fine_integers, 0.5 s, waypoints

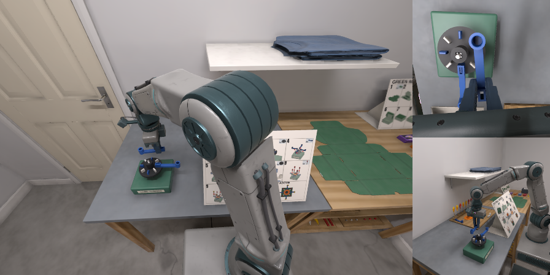R 419 322 165, 2 0 -100, 99 12 2, 12. Base. Camera 5 147 616, 72 -4 -69, -5 -100 0
41857,32213,16452,20709,23378,215,1232,0,0,0

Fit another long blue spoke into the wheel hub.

38093,39929,15808,22031,22415,-7,635,-7,5,6
